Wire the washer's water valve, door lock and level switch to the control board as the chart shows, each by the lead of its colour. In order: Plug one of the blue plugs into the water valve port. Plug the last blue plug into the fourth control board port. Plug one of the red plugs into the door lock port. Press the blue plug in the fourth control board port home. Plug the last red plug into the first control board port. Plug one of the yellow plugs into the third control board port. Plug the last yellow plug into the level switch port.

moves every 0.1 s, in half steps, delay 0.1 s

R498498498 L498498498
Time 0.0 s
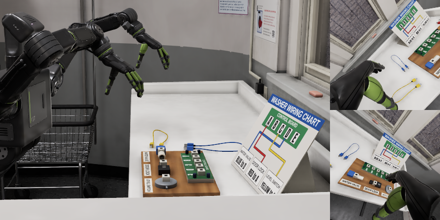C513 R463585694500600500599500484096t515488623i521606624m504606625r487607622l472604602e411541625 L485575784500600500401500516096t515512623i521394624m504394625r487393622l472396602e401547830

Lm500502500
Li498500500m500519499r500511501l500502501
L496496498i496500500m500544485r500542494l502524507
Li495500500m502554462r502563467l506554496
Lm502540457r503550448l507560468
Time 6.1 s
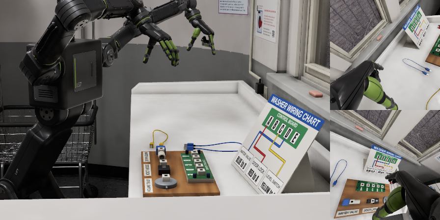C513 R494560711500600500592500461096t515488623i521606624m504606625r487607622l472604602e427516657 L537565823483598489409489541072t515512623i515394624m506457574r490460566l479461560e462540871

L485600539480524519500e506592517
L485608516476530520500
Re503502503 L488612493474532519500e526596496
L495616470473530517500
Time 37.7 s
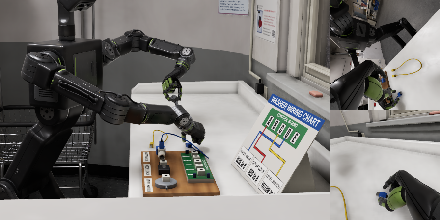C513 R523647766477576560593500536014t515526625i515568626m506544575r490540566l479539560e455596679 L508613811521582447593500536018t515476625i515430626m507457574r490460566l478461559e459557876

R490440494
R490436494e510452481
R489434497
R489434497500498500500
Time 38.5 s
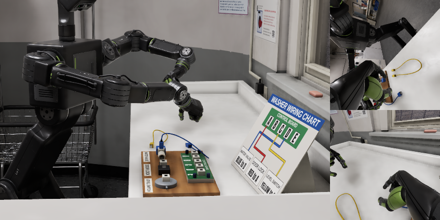C513 R521623765477577560593500536014t515526625i515568626m506544575r490540566l479539560e457580671 L508613811521582447593500536018t515476625i515430626m507457574r490460566l478461559e459557876

hold
hold
hold
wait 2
R497494503505502503500
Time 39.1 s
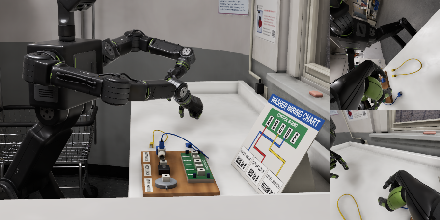C513 R521621765477576560593500536014t515526625i515568626m506544575r490540566l479539560e457579670 L508613811521582447593500536018t515476625i515430626m507457574r490460566l478461559e459558876

R495486512512506507500
R493478520519508512500e501502504
R490468527527512516500
R492458533535516522500e501506504
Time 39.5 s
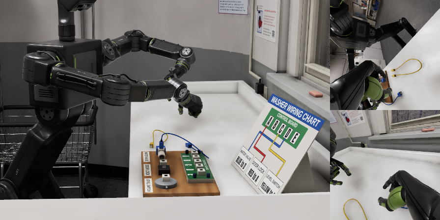C513 R520618768475568569595503532014t515526625i515568626m506544575r490540566l479539560e457579670 L508613811521582447593500536018t515476625i515430626m507457574r490460566l478461559e459558876

R492448535543520530500e501508504
R494438534551524537500e499510504
R500430531559526545500e499512504 Le500504500
R506426525565528552500
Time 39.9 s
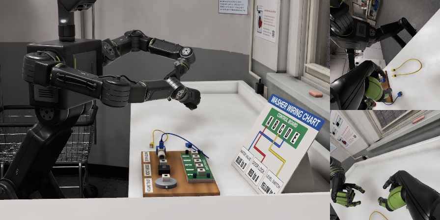C513 R519605777475535590596518520014t515526625i515568626m506544575r490540566l479539560e457581671 L508613811521582447593500536018t515476625i515430626m507457574r490460566l478461559e459558876

R513426517569530559500
R519420510572532566500
R526426497578532573500
R532434488582532578500
